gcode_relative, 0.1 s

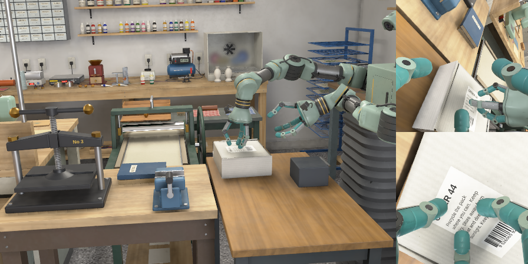R 670 -45 104, 17 0 -99, -99 -2 -17, 36, tips 0 -26 146, 22 13 146, -23 13 147. L 559 169 228, 89 -18 -42, 41 -8 91, 70, tips 0 43 147, 37 -21 147, -37 -22 147. Base. Camera 922 1607 622, -6 -96 -27, -100 7 -3

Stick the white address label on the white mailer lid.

T1 G91 G1 X-1.5 Y0.0 Z-0.5 A0.0 B0.0 C0.0 S35.8
T2 G91 G1 X0.8 Y3.8 Z2.0
